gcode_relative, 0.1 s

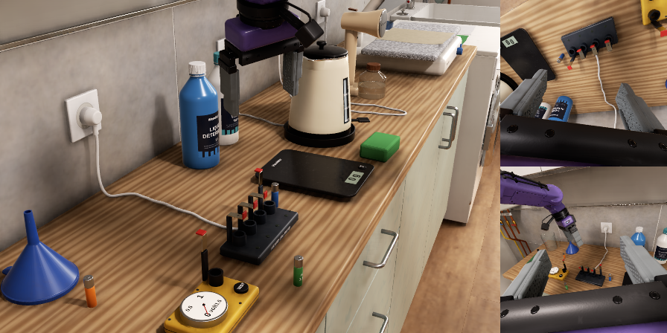R 376 92 450, 33 94 -7, 94 -33 4, 94. L 440 469 275, 25 -8 -97, -21 97 -13, 94. Camera -328 744 528, 86 -29 -41, -32 -95 -1

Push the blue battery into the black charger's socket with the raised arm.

T2 G91 G1 X21.3 Y-11.5 Z-6.7 A-3.3 B-3.2 C5.5 S94.0
